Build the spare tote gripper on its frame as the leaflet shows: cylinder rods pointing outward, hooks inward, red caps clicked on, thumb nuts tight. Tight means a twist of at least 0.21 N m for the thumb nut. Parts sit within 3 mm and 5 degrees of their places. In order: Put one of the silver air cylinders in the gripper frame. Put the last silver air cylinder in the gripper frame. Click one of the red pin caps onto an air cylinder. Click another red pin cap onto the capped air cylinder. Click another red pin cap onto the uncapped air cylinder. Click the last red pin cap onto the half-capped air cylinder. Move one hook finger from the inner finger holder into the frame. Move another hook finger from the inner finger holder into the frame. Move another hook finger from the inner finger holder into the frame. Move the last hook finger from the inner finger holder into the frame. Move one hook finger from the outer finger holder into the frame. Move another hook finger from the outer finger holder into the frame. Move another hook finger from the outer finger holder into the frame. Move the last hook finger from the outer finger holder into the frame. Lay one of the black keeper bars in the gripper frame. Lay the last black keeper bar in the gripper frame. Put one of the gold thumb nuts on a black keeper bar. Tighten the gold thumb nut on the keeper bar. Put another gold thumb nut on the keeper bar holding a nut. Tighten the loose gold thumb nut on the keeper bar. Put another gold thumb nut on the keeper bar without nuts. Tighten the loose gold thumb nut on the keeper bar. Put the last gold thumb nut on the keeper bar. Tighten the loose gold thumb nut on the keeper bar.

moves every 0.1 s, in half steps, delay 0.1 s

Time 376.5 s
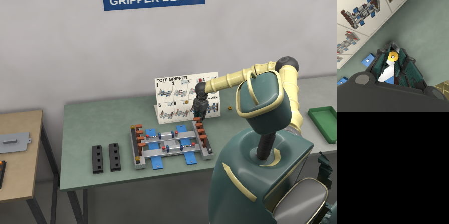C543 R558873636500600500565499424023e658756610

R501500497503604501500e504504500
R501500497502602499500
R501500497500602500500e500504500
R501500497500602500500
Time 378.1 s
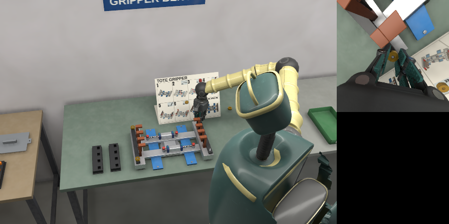C543 R558873636500600499435501576023e658757610

R499500498502584499500e500502500
R499500498500558500515
R501500497501532502510
hold
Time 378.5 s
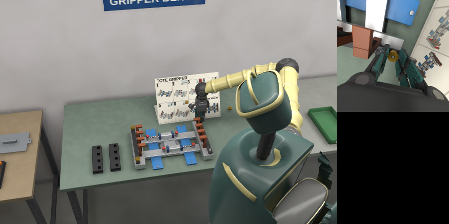C543 R558874636500600499485501599034e659758610

hold
hold
R497498499499470498500
R498498501499428498500
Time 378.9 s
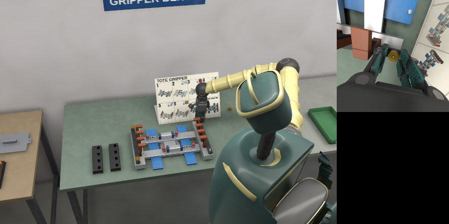C543 R558874636500600500484500599033e659758610

R498498501500404500500e500498500
R499498498500400500500
R501500497500398500500e500500500
R499498498500398500500e500502500
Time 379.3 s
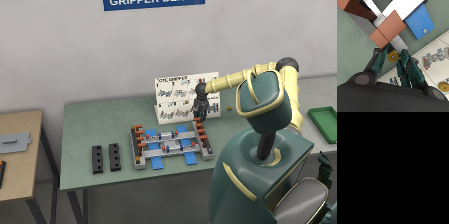C543 R558873636500600500423500564033e658757610

R499500498500400500500
R499498498500400500500e500500500
R500498500499398498500
R500500500499398498500e498504501
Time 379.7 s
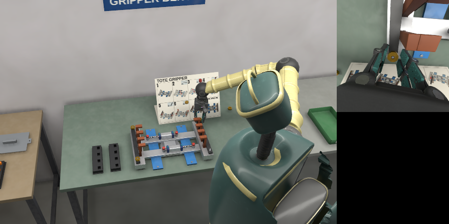C543 R558873636500600500400500493033e659757610

R497498499500400500500
R499500498500400500500e500500500
R499498498500398500500
R499498498499398498500e498504501
